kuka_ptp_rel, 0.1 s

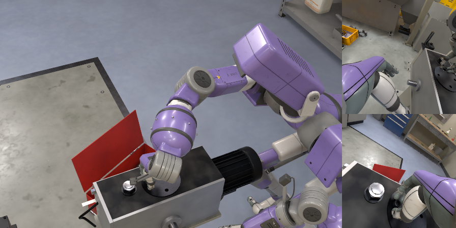R joints 155 -2 -111 56 99 -115 150, 653 -44 640, 0 0 -100, -17 -99 -1, 19, tips 15 29 124, 24 64 125, 6 64 125, -10 40 66. L joints 59 71 11 144 80 -75 96, 489 177 676, 7 -74 -67, -91 -33 27, 96, tips 15 12 123, 21 -106 124, 4 -106 125, -13 -107 122. Torso joints 4. Camera 959 648 1690, -33 -62 -71, -90 43 4

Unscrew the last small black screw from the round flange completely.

R: PTP_REL {A1 -0.14, A2 -0.21, A3 -0.06, A4 -0.59, A5 0.07, A6 -0.17, A7 0.05}
R: GRIP(13.1)
R: SET_thumb({thumb_x 0.4, thumb_y 4.1, thumb_z -1.0})
R: SET_index({index_x -1.1, index_y -2.2, index_z -0.9})
R: SET_middle({middle_x 0.0, middle_y -2.7, middle_z -1.1})
R: SET_ring({ring_x 0.3, ring_y -0.2, ring_z -1.1})
L: PTP_REL {A1 0.01, A2 0.00, A3 -0.03, A4 -0.05, A5 0.01, A6 0.01, A7 -0.04}
